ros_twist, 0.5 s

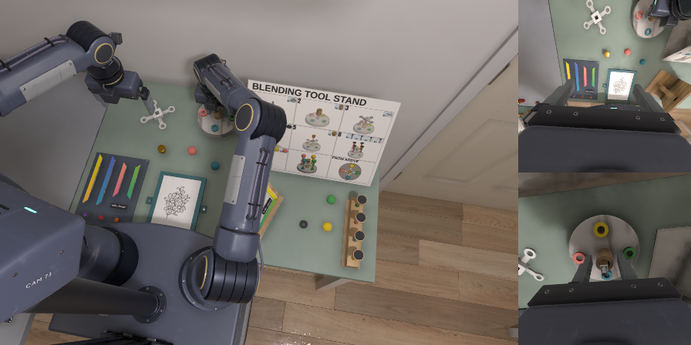R 595 -34 53, -1 0 -100, -1 -100 0, 46. L 426 133 311, 0 0 -100, 0 -100 0, 110. Base. Camera -9 -276 1105, 36 6 -93, 17 -99 0

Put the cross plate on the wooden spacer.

right_twist: {linear: {x: -0.002, y: -0.001, z: 0.080}, angular: {x: 0.00, y: 0.00, z: 0.00}}
right_gripper: {position: 0.046}
left_twist: {linear: {x: 0.000, y: 0.000, z: 0.000}, angular: {x: 0.00, y: 0.00, z: 0.00}}
left_gripper: {position: 0.110}
cmd_vel: {linear: {x: 0.000, y: 0.000}, angular: {z: 0.000}}
